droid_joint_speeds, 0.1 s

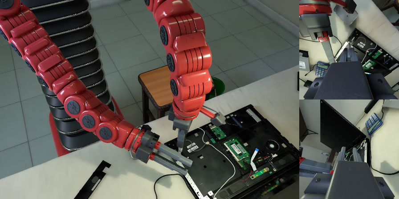R joints -14 15 -4 3 137 -9 -82, 761 173 111, 77 61 -16, 13 -40 -91, 24. L joints 28 31 -18 -5 2 -23 -132, 691 200 122, 1 0 -100, -67 75 -1, 10. Torso joints 732. Camera 1018 -49 763, -60 27 -75, 43 91 -1

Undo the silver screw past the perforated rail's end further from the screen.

[-0.03, 0.02, 0.02, -0.03, 0.10, -0.02, -0.08, 0.70, -0.49, 0.06, 0.29, -0.13, -0.05, 0.11, 1.91, 1.00, -0.001]
